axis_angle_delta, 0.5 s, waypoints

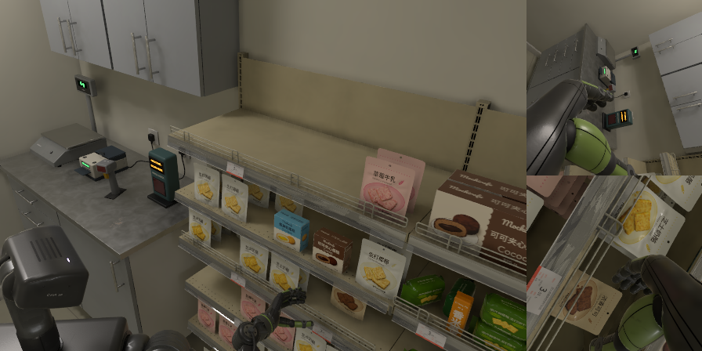R 347 -575 1025, 8 -99 -13, 100 8 0, 78, tips 15 0 125, 21 93 125, 4 93 125, -12 94 122, -28 95 107. L 296 305 1439, 72 -68 12, -68 -67 28, 96, tips 15 12 123, 21 -106 124, 4 -106 125, -13 -107 122, -28 -104 102. Camera -563 -371 1991, 88 -7 -48, -8 -100 1

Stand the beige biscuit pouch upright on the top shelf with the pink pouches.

right position: 8.3 -11.1 0.0; rotation: 0.19 0.42 -0.89 1.2; gripper: 7.8; thumb: 0.0 0.0 0.0; index: 0.0 -0.1 0.0; middle: 0.0 0.0 0.0; ring: 0.0 0.0 0.0; little: 0.0 0.0 0.0
left position: 0.1 -0.1 0.0
